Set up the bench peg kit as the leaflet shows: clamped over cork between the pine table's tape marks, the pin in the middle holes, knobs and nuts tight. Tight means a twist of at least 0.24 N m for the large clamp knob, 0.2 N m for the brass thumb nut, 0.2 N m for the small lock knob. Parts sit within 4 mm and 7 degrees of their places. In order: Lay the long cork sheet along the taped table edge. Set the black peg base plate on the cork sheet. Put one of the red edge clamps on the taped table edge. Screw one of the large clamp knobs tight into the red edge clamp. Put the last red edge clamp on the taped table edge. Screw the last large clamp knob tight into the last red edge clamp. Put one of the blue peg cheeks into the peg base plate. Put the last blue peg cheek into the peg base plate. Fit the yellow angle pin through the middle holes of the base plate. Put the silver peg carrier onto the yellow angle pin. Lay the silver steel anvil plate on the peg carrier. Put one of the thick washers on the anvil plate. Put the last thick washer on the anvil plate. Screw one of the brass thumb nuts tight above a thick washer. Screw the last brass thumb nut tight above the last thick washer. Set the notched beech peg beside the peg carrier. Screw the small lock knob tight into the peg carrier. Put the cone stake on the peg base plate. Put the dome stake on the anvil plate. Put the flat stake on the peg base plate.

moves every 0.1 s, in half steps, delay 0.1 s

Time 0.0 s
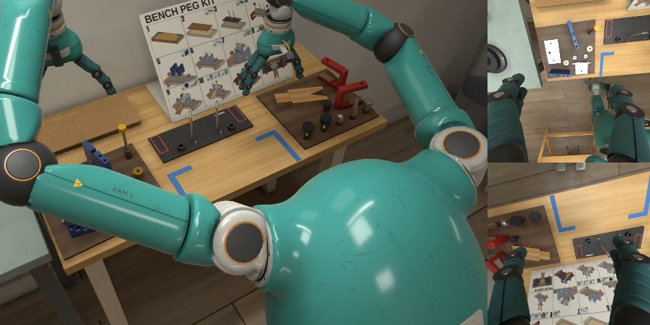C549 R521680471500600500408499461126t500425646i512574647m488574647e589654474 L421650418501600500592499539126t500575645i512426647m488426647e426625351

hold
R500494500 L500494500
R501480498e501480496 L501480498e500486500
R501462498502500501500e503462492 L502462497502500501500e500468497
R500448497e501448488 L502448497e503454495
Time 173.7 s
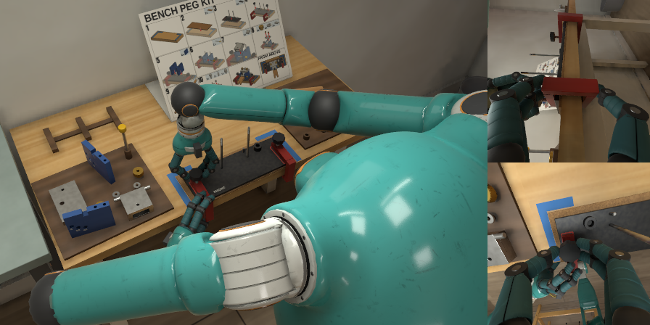C549 R475717429500600500592500540025t500478645i512519646m488522647e549671436 L483736415543500590502600499070t500546645i512459647m488459647e433674327

R501500498498392499500t500496500i500504500m500504500
R501500498500390500500t500493500i500509500m500507500
R502498501500390500500e504478518
R502500501498390499500i500505500
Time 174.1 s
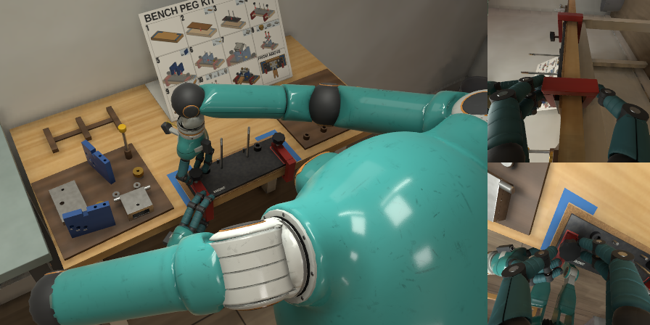C549 R475717428500600500549500587033t500474645i512524646m488525647e549668438 L483736415543500590502600499070t500546645i512458647m488459647e433674327

R502498501498392499500
R503500500498390499500
R502498501500390500500
R502500501500390500500
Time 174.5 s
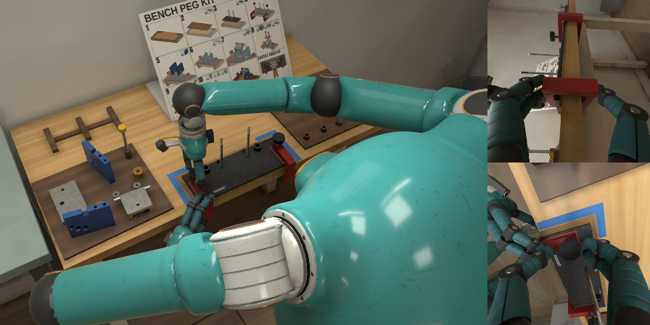C549 R476717429500600500469500595044t500469645i512530647m488530647e550664441 L483736415543500590502600499070t500546645i512458647m488459647e433674327

R502500501498390499500e499478512
R500500503498390499500
R500500503500390500500
R500500503500390500500
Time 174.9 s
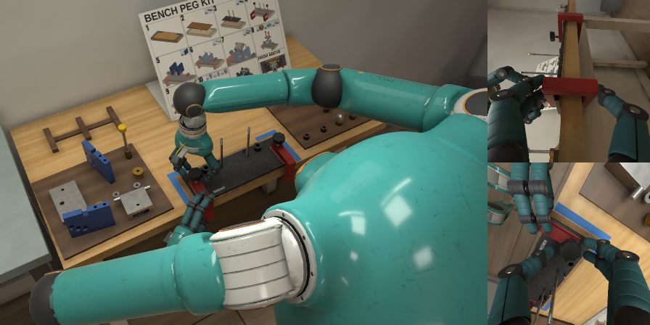C549 R476717429500600500409500541044t500469645i512530647m488530647e550660443 L483736415543500590502600499070t500546645i512458647m488459647e433674327

R499498502501392498500
R499498502500392497500
R500500500498390499500
R499500502500390500500e498482506
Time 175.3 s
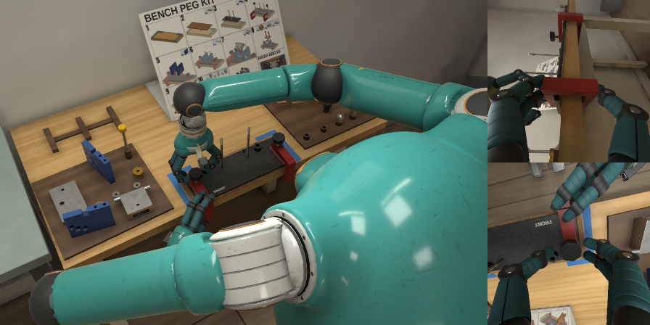C549 R476717429500600501408500461044t500469645i512530647m488530647e549657444 L483736415543500590502600499070t500546645i512458647m488459647e433674327

R499500502500390500500
R499498502500390497500
R499500502500390497500
R498500499500390500500
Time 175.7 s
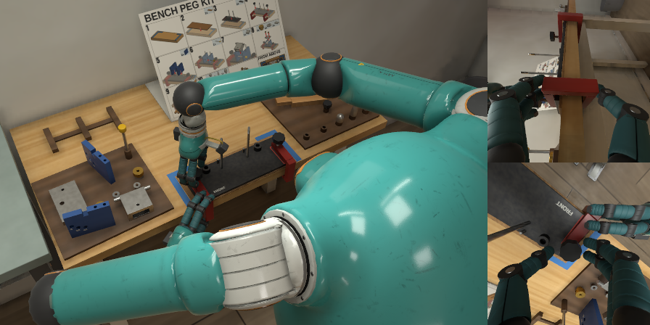C549 R476717430500600500477500403044t500469645i512530647m488530647e549654445 L483736415543500590502600499070t500546645i512458647m488459647e433674327

R498500499500390500500
R498498499500392500500
R498498499498390499500e497486500
R498500499498390499500t500503500i500496500m500495499
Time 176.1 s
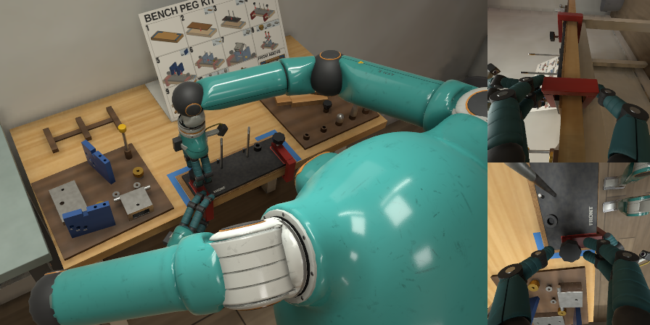C549 R475717429500600500556500417044t500469645i512530647m488530647e549653445 L483736415543500590502600499070t500546645i512458647m488459647e433674327

R498500499500390500500t500504500i500495500m500494499
R500500497500398500500t500504500
R500500500500438500500t500504500i500495500m500495500
R500500500500480500500t500504500i500495500m500496500
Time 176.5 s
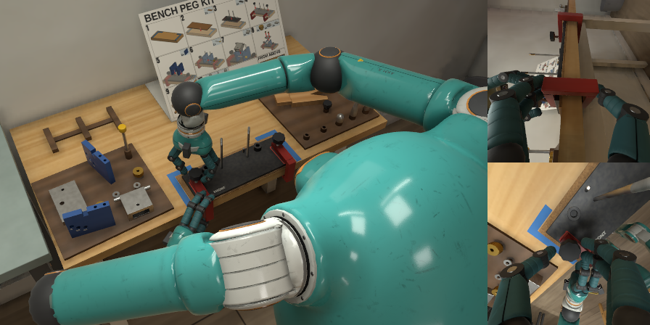C549 R475717429500600500599500484036t500472645i512526646m488525646e548651445 L483736415543500590502600499070t500546645i512458647m488459647e433674327

Rt500504500i500495500m500496500
R500500500500506500500t500504500i500495500m500496500
R502500501500544500500t500504500i500495500m500501500
R502500501502588501500t500502500i500498500m500498500e500500500
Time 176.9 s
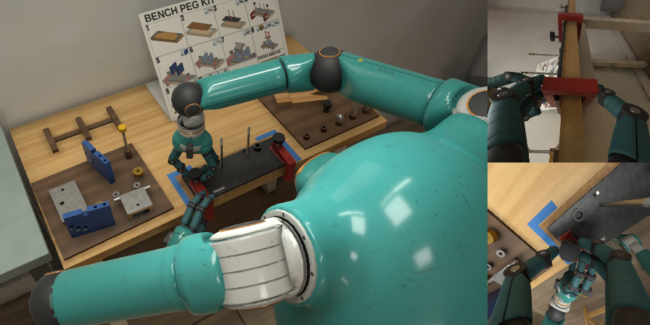C549 R475717429500600500600500491028t500476645i512521647m488522646e548651445 L483736415543500590502600499070t500546645i512458647m488459647e433674327

R500500500502606501500t500507498i500496498m500494498
R500498500500610500500t500509497i500495498m500491498
R500500500499610502500i500494498m500491497
R502500501502610501500i500495498
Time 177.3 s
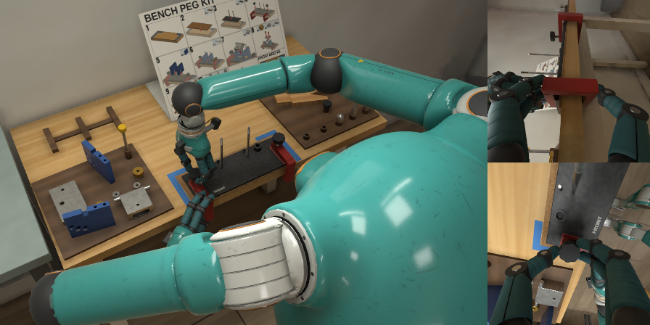C549 R475717429500600500568500427025t500478645i512519646m488522646e548652445 L483736415543500590502600499070t500546645i512458647m488459647e433674327

R502500501500610500500e502504501
R502500501499610502500m500492498
R502500501502610501500
R502500501502610501500t500509497i500494498m500491497
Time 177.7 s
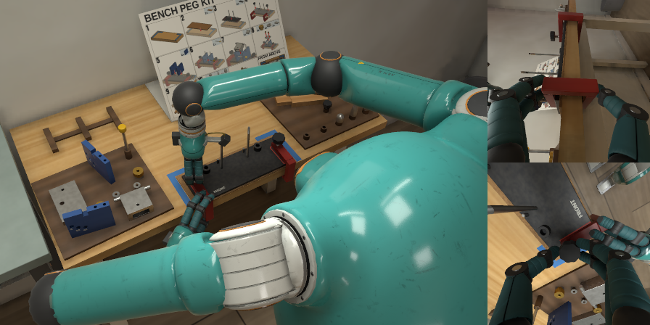C549 R476717429500600500492500400025t500479645i512519646m488522646e549654445 L483736415543500590502600499070t500546645i512458647m488458647e433674327

R501500498500610500500t500510496i500493498m500490497
R500500500500608500500t500511496i500492498m500489497e501508498
R500500500502610501500
R500498500502610501500
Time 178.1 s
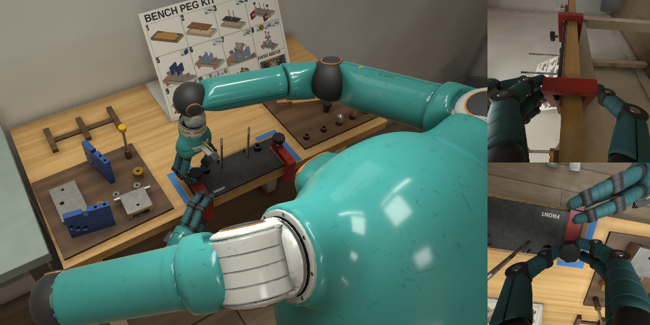C549 R476717429500600500428500430024t500479645i512519646m488522646e549656445 L483736415543500590502600499070t500546645i512458647m488458647e433674327

R501500498502610501500
R501500498500610500500
R501500498499610502500e501510496
R500500500502612501500
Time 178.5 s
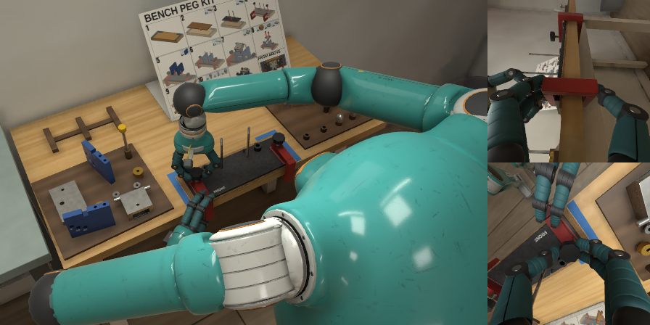C549 R476717429500600500401500515024t500479645i512519646m488521646e550660443 L483736415543500590502600499070t500546645i512458647m488458647e432674328

R498500499502610501500
R498500499502610501500
R498500499500610500500
R498500499499610502500e500514493
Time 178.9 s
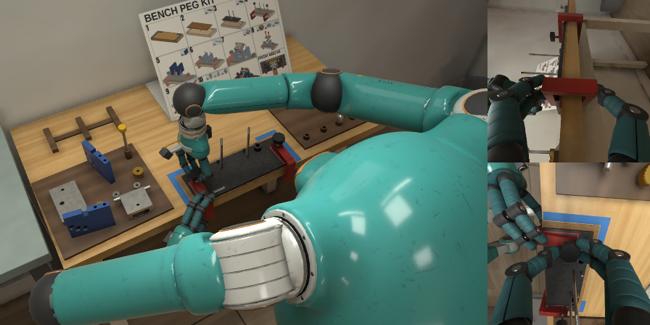C549 R476717429500600500445500584024t500479645i512519646m488521646e550663442 L483736415543500590502600499070t500546645i512458647m488458647e433674328

R498500499502610501500
R498500499502610501500
R498500499502608501500
R500500500500610500500
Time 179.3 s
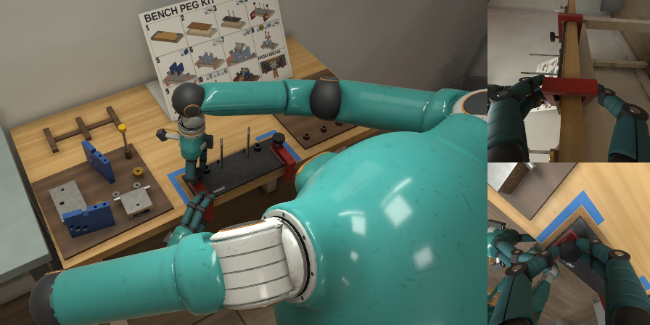C549 R475717429500600500525500597024t500479645i512519646m488522647e549666439 L483736415543500590502600499070t500546645i512458647m488458647e433674327

R498500499500610500500e498516489
R498500499502602501500
R500500500502564501500
R501500498500522500500
